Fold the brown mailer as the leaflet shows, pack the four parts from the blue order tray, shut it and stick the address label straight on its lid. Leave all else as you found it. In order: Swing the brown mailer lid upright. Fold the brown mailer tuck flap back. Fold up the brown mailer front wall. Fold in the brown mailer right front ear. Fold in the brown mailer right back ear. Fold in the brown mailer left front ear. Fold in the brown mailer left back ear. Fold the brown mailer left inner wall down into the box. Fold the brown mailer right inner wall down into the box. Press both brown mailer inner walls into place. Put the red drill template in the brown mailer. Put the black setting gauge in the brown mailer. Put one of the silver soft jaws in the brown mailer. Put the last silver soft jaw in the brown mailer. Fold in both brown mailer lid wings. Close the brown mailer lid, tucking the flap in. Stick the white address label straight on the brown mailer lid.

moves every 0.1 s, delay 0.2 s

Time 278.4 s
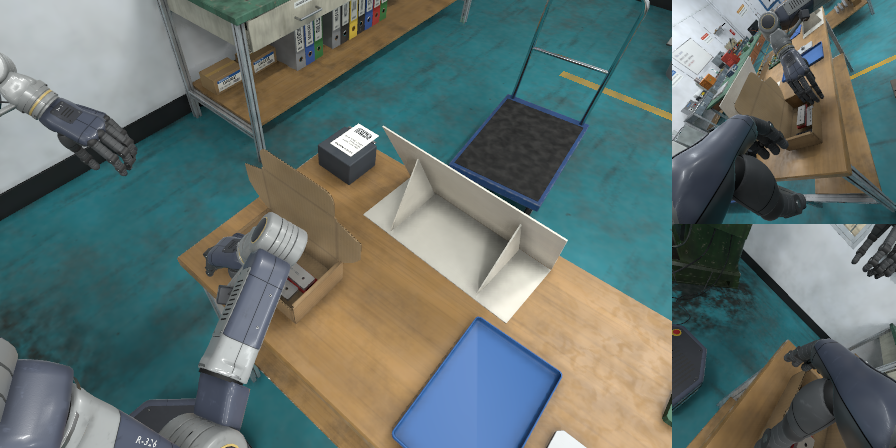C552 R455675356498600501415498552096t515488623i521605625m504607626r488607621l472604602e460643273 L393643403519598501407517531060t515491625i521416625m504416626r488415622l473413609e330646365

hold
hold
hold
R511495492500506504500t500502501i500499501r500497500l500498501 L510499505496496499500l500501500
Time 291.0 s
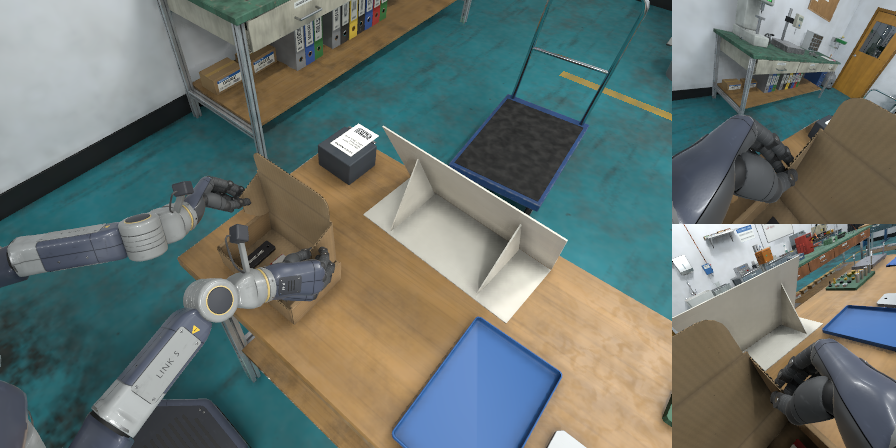C552 R494668367521555581597496477000t517540624i521557626m504553624r488555621l472552609e416650265 L456667402579554529532504405000t517461624i521444626m504448623r488448621l472449609e347651347

R493504499502498498500 L498506492501502499500
R493505498502498498500 L498507492502502499500
R493506498502498498500t497511496m500499499 L497507493502503499500t496490497m500500501
R493507498502498498500e487498500 L497508493501503500500
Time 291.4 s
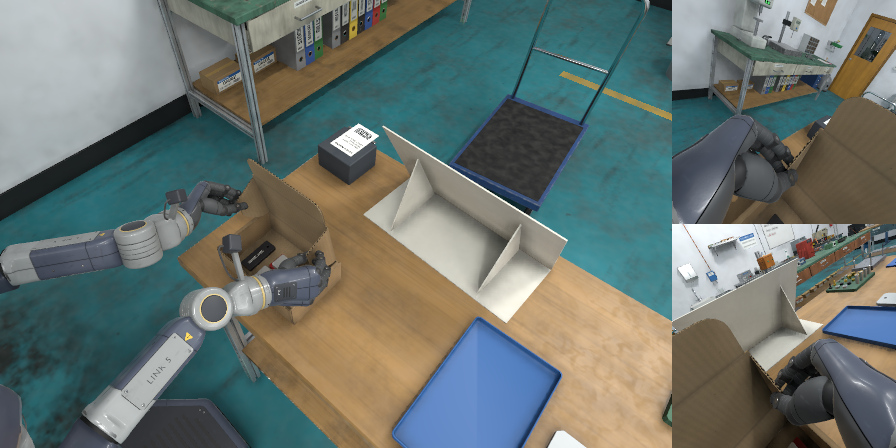C552 R493669366523551583597494477000t517540624i522557626m504553624r488555621l472552609e412650264 L454669401580552529531506405000t517462624i521444626m504448623r488448621l472449609e345651343

R492507497502498498500 L497509492501503500500
R492508497501498498500 L498510492501503499500
R493509498501497498500 L498510492501503499500e497498486
R493509498502497498500 L499510493502503500500
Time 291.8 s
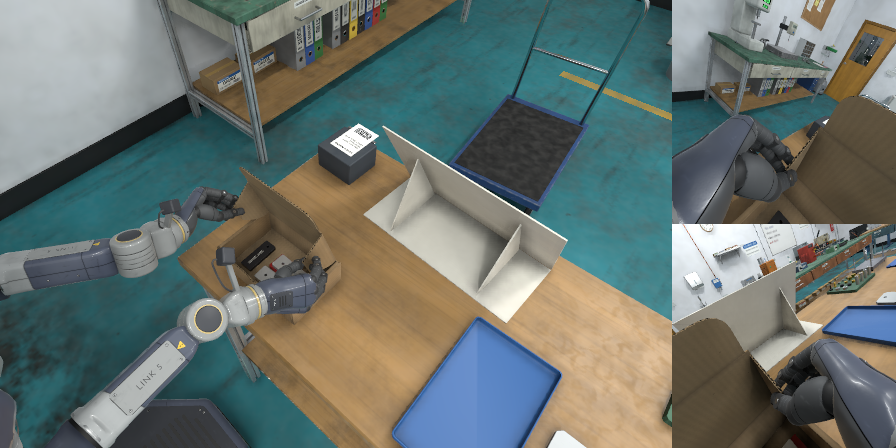C552 R491671364524548585597491478001t517539624i522557626m504553624r488555621l472552609e406648264 L452671399582549529529508405001t515462624i521444626m504448624r488449621l472449609e343650337

R493509499502498498500 L499510493502504500500
R494510499502498498500 L499511493501504499500
R494511499501497498500 L499511493501503499500
R493511499501497498500 L500511494501503500500
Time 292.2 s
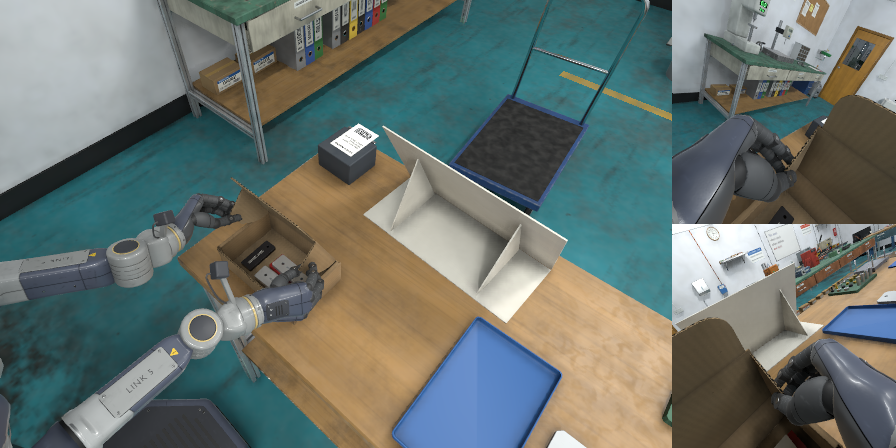C552 R490674362525544586597489478000t516540624i522558626m504553624r488555621l472552609e402647264 L451674397584547529527511404001t515462624i522443626m504448624r488448621l472449609e341649332

R494511500501498498500 L501511494501503500500
R495508502 L502509495
R497505503500498500500
R498503503 Lt500490496
